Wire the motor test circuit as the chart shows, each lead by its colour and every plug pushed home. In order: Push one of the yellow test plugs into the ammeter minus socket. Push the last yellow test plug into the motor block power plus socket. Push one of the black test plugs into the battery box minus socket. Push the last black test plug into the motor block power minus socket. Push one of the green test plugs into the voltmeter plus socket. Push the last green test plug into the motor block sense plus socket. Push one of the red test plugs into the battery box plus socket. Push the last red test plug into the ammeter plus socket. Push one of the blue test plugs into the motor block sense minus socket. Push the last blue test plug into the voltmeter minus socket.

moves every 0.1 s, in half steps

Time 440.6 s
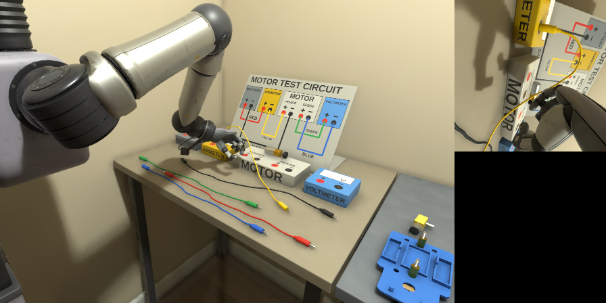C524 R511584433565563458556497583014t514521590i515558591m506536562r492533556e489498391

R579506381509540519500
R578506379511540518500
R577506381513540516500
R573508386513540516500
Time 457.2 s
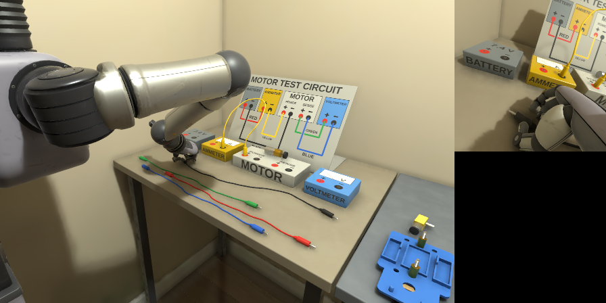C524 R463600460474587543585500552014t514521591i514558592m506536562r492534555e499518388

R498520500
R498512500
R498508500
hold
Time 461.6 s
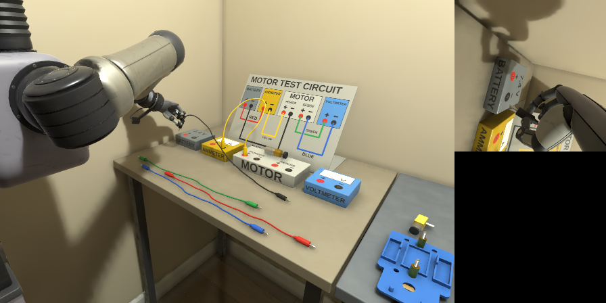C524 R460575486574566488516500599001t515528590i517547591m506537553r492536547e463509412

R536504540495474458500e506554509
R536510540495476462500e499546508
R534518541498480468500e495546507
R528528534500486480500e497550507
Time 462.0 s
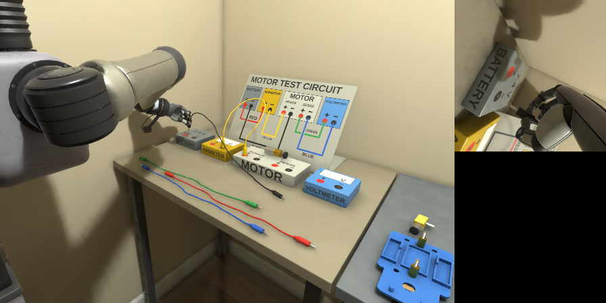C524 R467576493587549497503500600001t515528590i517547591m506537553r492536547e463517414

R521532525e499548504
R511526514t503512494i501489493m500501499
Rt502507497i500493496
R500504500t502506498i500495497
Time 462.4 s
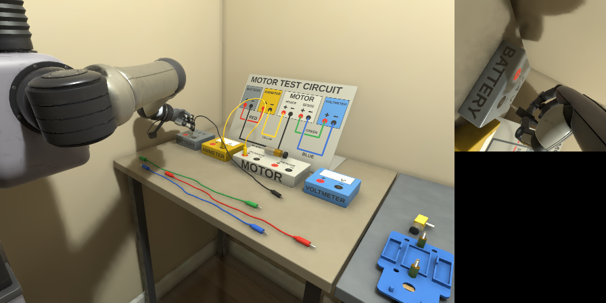C524 R469580496588547499501500600002t516528590i516547591m506538552r492536547e462524414

hold
hold
hold
hold
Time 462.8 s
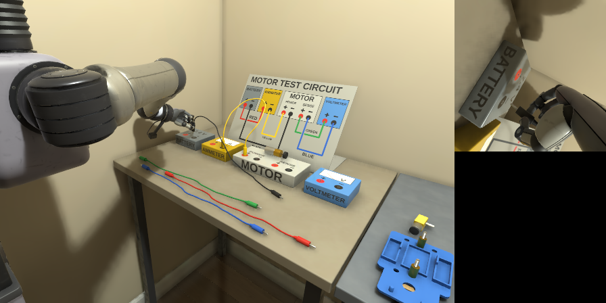C524 R469580496588547500500500600003t516527591i516547591m506538552r492536547e462524414

R500506498492500491500
R502512498485500486500
R500516498485500486500
R500514500e496528499
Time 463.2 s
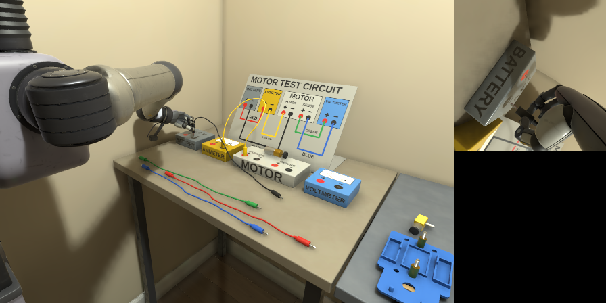C524 R469582496591541497501506600003t516527591i516547591m506538552r492536547e460525415

R500514498e504526497
R502512498
R500512500
R498510500
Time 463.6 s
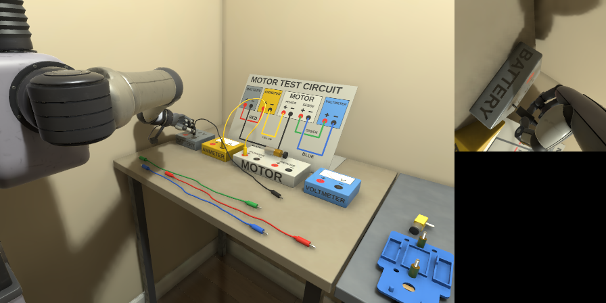C524 R469584496591540496501507600003t517528591i516547591m506538552r492536547e460529415

hold
R498506498t501507497i501494497
Rt501508496i501492496
Rt501510495i502491495
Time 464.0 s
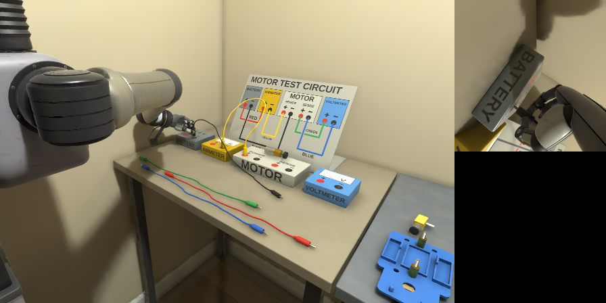C524 R469585496591540496501507600002t516528590i515547591m506538552r492536547e460530415

Rt501511494i502490494
Rt501512494i502488493
Rt501513493i501486490
Rt501513494
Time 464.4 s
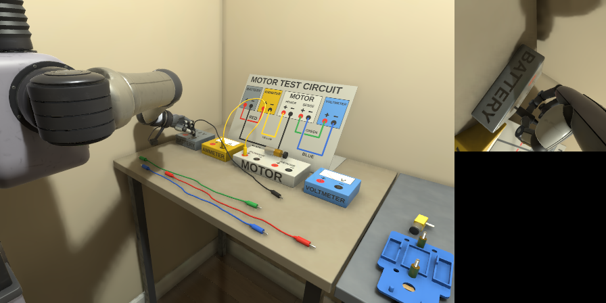C524 R469585496591540497501507600002t516529590i516547592m506538552r492536547e460530415

Rt502514493i502485489
R500506500t502513493i503486491
R500512500t501508496i502491494
R498522498t501508497i502491495
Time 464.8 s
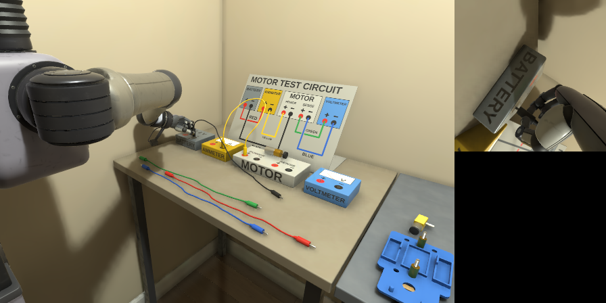C524 R469586496591540497501507600002t516528590i515547591m506538552r492536547e459531415

R498526498t501510495i502489493
R500524498t502513494i503487492
R500522498t502514493i502485490
R500518498t504516492i503483488
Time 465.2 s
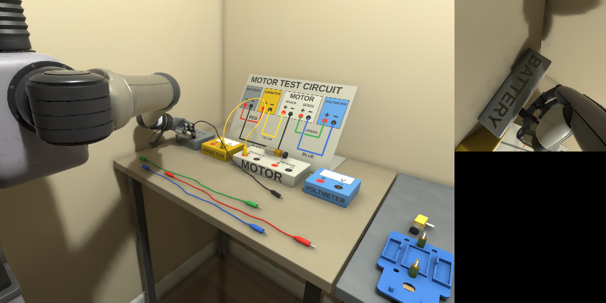C524 R469588496592540497501506600002t514529589i515547591m506538552r492536547e458532415

Rt504518491i504482488
R500518500t505517491i504482487
hold
R500516500t503518490
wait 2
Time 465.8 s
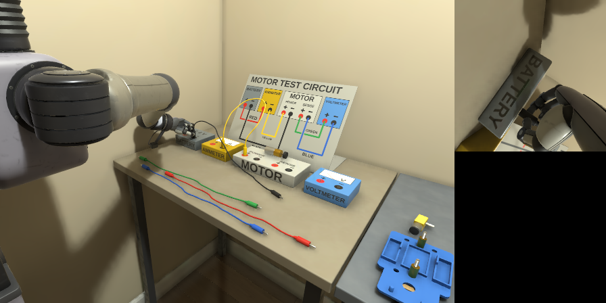C524 R469588496592540497501506600002t513529589i515547591m506538552r492536547e458533415

hold
R500508500
R500502500t503513493i503486491
R500498500t501505498i501495497
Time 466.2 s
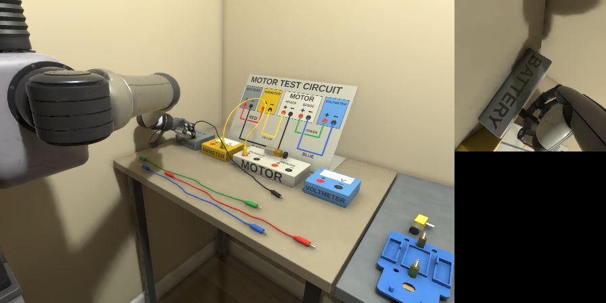C524 R469588496591540497501506600002t513529589i515547592m506538552r492536547e458532415

Rt500499500i500501500
R500498500t500498500i500502500
R498494500t500497500i500503500
R482488499t499496501i499504500
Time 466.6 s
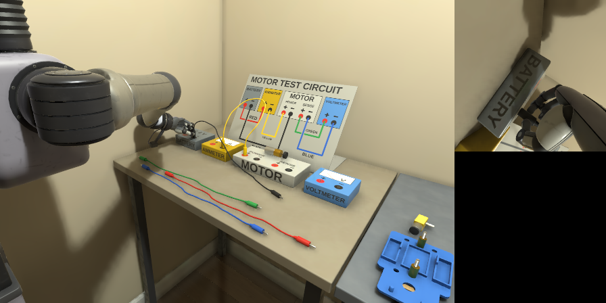C524 R469588496591540496501507600006t513526589i515550592m506538552r492536547e459532415

R463480498t500492501i499509500m500499504r500499504e490498502
R437472489t500494501i499507500m500499505e488496502
R423466475t501498500m500498507r500500505e489488504
R420466449502502502500t501501500m500499506r500499505e504474499
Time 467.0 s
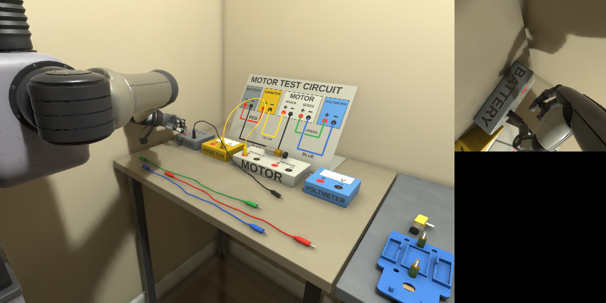C524 R459583493591541497501507600015t513520590i514557592m506537558r492535551e457531415

R432470423505504505500e522464496
R481478402508506509500m499500503r500499503e564464483
R532488391512510512500r500499502
R576494391515514514500e608462455
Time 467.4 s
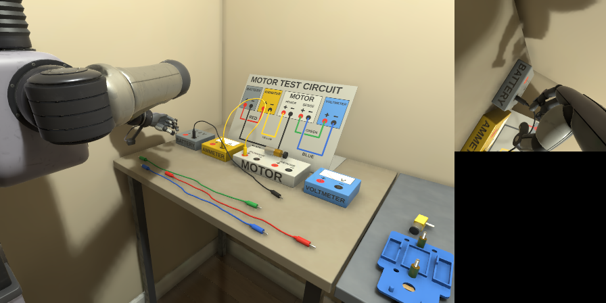C524 R457580478589546496503502600013t514521590i514558592m505536562r492534555e465525413

R597500394515518516500e608462444
R604502397513522516500e603468437
R606500398513524514500e597476430
R607500402513528514500e594484423
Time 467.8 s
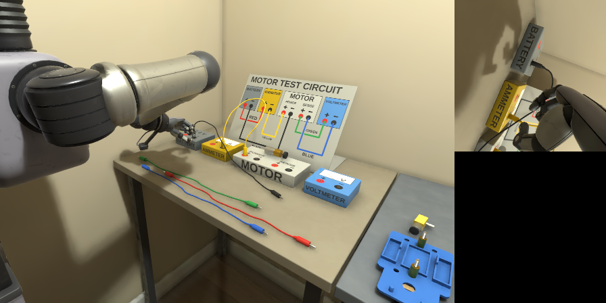C524 R474581461584554490515495599013t514521590i514558592m505536562r492534555e483519404

R609502406511530514500e587488418
R609502406511532514500e580492413
R609504404511534514500e573492408
R607504404509538515500e565494405
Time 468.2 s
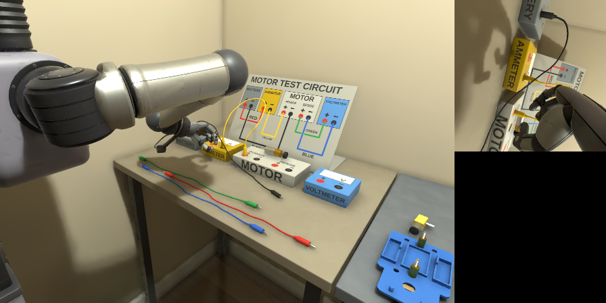C524 R490581447577561481531491595013t514521590i514558592m505536562r492534555e497517389

R605502404509540515500e560498400
R603502407507542515500
R603502407507542515500
R601506407505544515500
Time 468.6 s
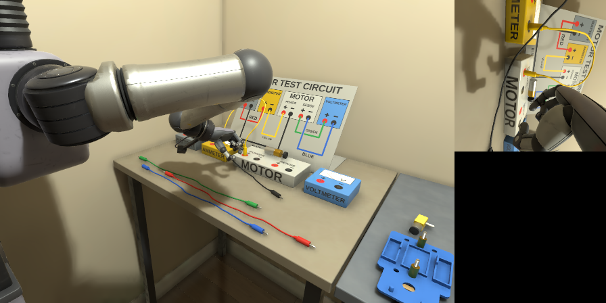C524 R510582429563569466555491583013t514521590i514558592m505536562r492534555e507517373

R600506407505546517500e527504402
R598508412503546518500e520506407
R595512418503544520500e514508416
R583524429501540518500e510514431
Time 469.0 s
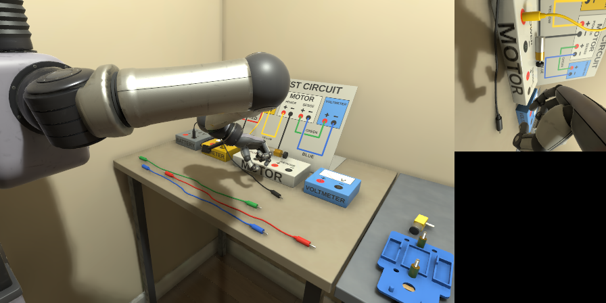C524 R526585414544576453575497566013t514521590i514558592m505536562r492534555e511517357

R567534442500532514500
R544544460501522508500
R522548476501510504500
R506534491
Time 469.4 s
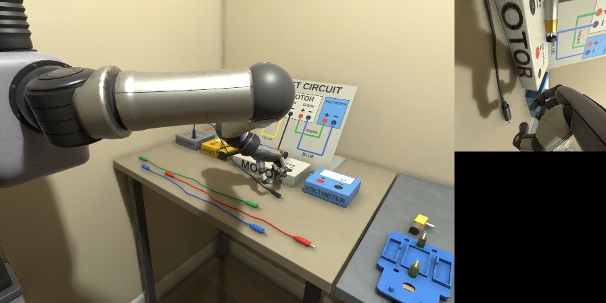C524 R534592408534578448583501556013t514521590i514558592m505536562r492534555e512520352

hold
R498504500
hold
hold
R496512503
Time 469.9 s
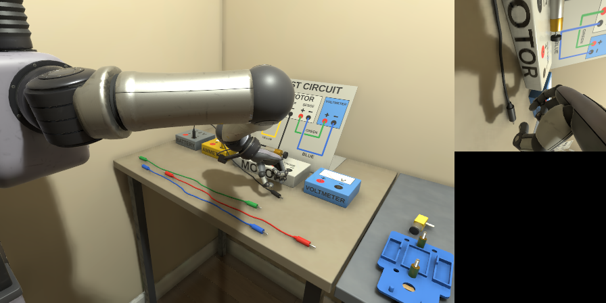C524 R534594408534578448583501556013t514521590i514558592m505536562r492534555e512521352

R495526505502498500500
R495534505
R496532503
R496526501
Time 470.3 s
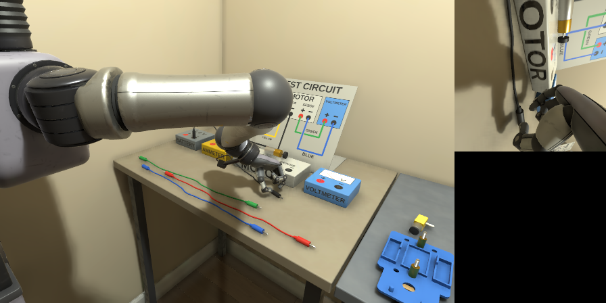C524 R533598408535579449582500557013t514521590i514558592m505536562r492534555e512523354

R498520500
R498512502
R498508502
hold
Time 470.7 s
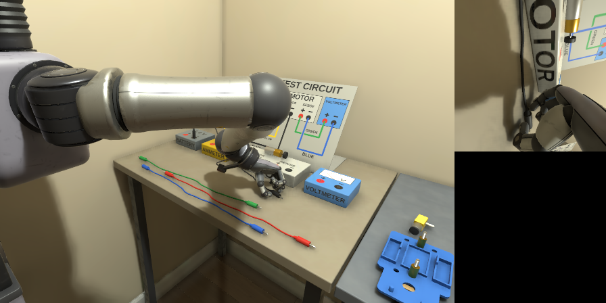C524 R533601408535579449582500557013t514521590i514558591m505536562r492534555e512524355

R498502500
hold
Rt501505500i501495500
R498500500
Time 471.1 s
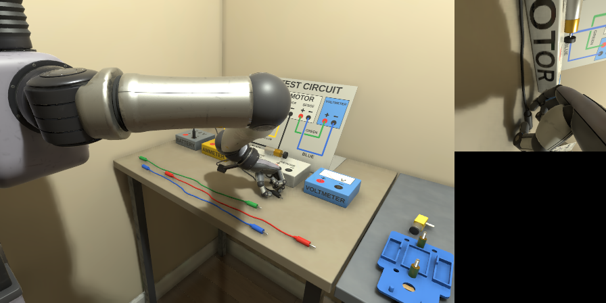C524 R533601408535579450582500557011t514523590i514556591m505536562r492534555e512524355

hold
Ri500495500
R498500498i500495500
Rt500498500
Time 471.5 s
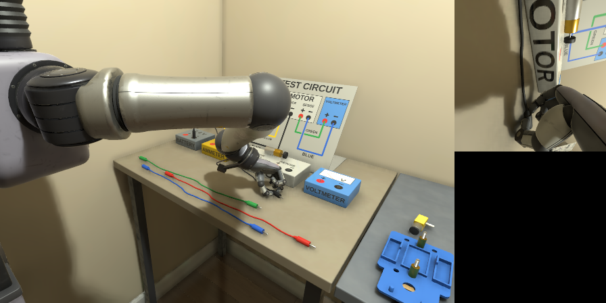C524 R533601408535579450582500557005t514526590i515551591m505536562r492534555e512524355

Rt500496500i501495500
Ri501495500
hold
Ri500496500
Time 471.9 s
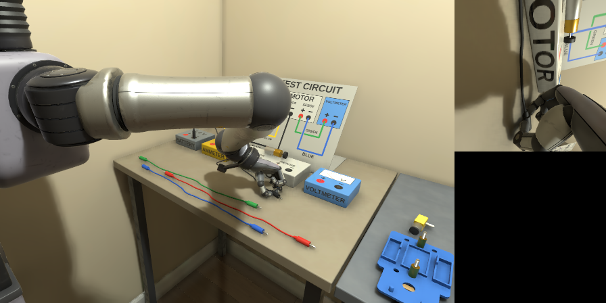C524 R533601408535579450582500557006t514522590i516547591m505536562r492534555e512524355

Ri500496500
Rt500501500i500499500
R498498498t501507498i501495497m500500499r500500499
Rt501513495i502491494m501500497r500500497
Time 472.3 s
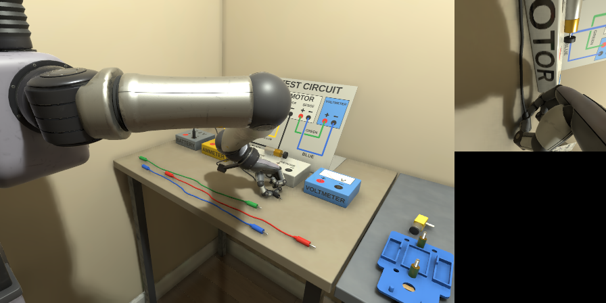C524 R533601408535579449582500557004t515524590i516545591m505536561r492534555e512524355

Rt501513495i502489493
R498492500t501507497i502492496m500500497
R498480502t500504498i501495497m500500497r500500498
R496466503502502502500r500500498
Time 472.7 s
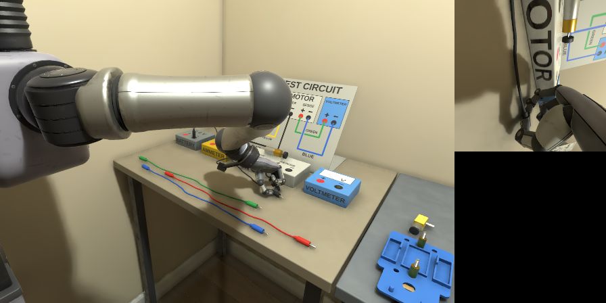C524 R533599408535579449582500557002t514526590i519545592m505536557r492534552e512524354

R492446503511502506500i497495496m500500497r500500498
R490434500520504511500t501503498r500500498e501480447
R486430500529506517500m500500497r500500498
R482434501534508522500r500500498
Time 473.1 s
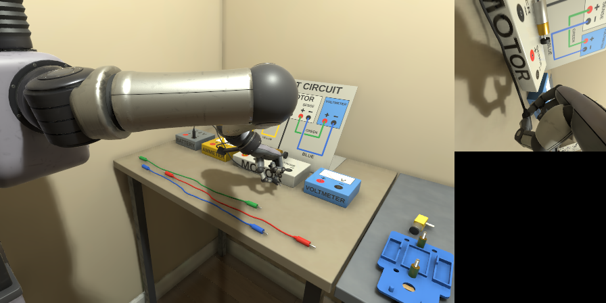C524 R532591409529585457583500555003t515526591i516546591m505536555r492534550e512520347

R475438508539508524500
R466444514541508525500
R457452520543508525500m500501499r500501499
R451458523543508523500
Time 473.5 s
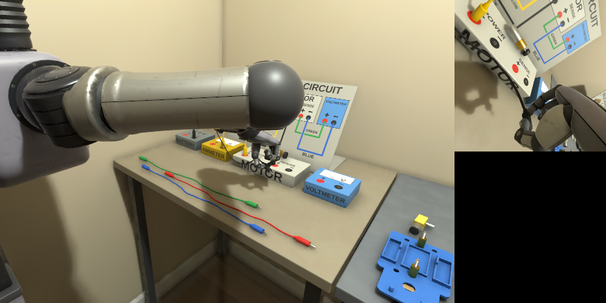C524 R526581412512597479586500551003t515526591i516546591m505537553r492534548e511518337

R449464523543508523500
R448468525543508523500
R446474530543508523500t499503498i501494497m500501500r500501499
R449478535543508523500
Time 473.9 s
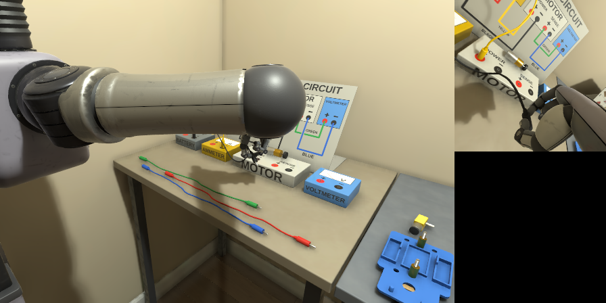C524 R518577416500600501588499547004t515526591i516546591m505537553r492535548e510519331

R457480542542508521500
R468482548544508521500
R483484554544508521500
R498486559544508521500
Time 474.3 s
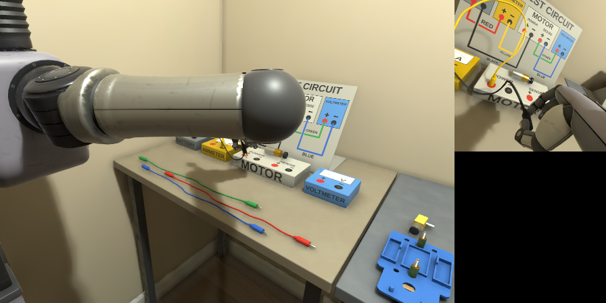C524 R511573425487595529591500542004t515526591i516546591m505538553r492536547e510520329

R515490560544508519500
R526496558546508518500t500505497i502493496r499501500e502520500
R534500555546508518500t500506496i502491494e502526502
R536506553546508518500t500508496i502490494
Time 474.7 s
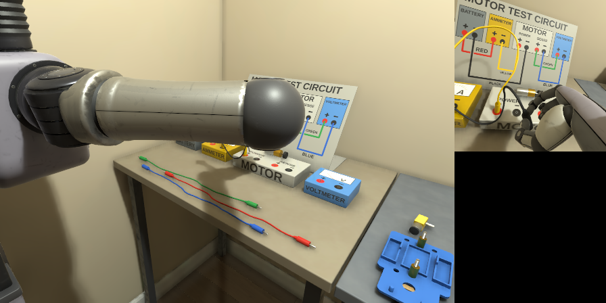C524 R515572435480584550592500538003t515526590i517546591m505538553r491536547e510522330

R538510552546508516500t500509495i501489493
R535518551545508514500t501510495i502488492
R533530547539506513500t501511494i503487491
R525540540530504511500
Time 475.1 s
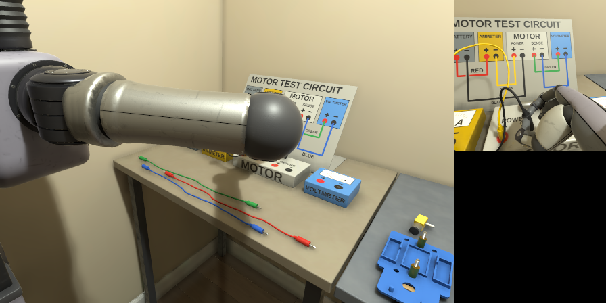C524 R521576445474565571594500534003t515526590i516546591m505538553r491536547e511527333

R519548529519502505500
R511542518t501510495i503488492
R506528509t500509495i502489493
Rt500504498i502493496
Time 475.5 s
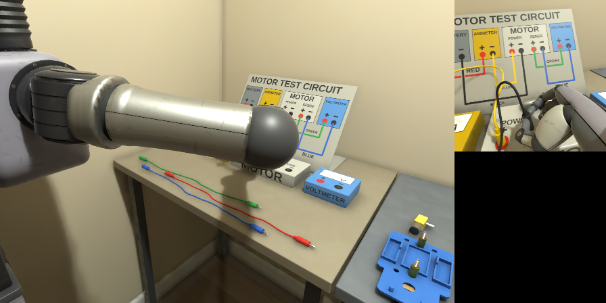C524 R524582448474560575594499533003t515526590i516546591m505538553r491536547e511532337

R498502502500502500500t500503498i501494497
hold
R498498500
hold
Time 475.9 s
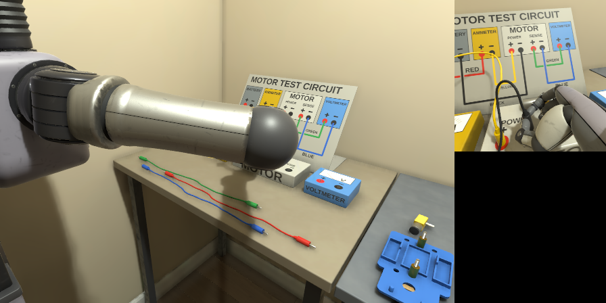C524 R524582448474560576595500533004t514526590i516546592m505538553r491536547e511533337

hold
hold
hold
R496502503502500502500
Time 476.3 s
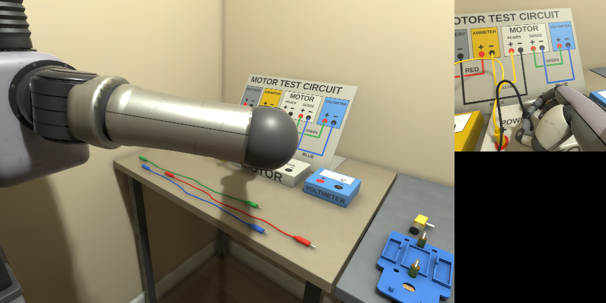C524 R524582448474560576595499532004t514526590i516546592m505538553r491536547e511533337

R497506505
R495510505
R497510505
R496508503
